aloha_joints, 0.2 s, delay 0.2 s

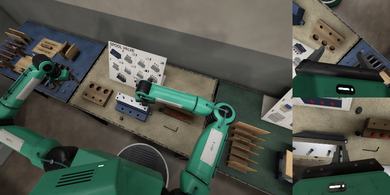R joints 87 16 -85 107 -92 94 -100, 482 30 136, 0 0 -100, 18 -98 0, 8. L joints 95 89 -78 113 97 -105 -133, 433 519 231, 0 0 -100, -37 93 0, 110. Torso joints 597. Base. Camera 209 -113 942, 36 18 -92, 31 -95 -7
[1.655, 1.551, -1.369, 1.973, 1.686, -1.831, -2.324, 1.00, 1.520, 0.278, -1.492, 1.859, -1.607, 1.647, -1.741, 0.07, 0.597, 0.000, 0.000, 0.000]

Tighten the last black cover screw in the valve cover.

[1.654, 1.551, -1.369, 1.971, 1.686, -1.831, -2.325, 1.00, 1.508, 0.276, -1.484, 1.853, -1.611, 1.653, -1.063, 0.00, 0.597, 0.000, 0.000, 0.000]
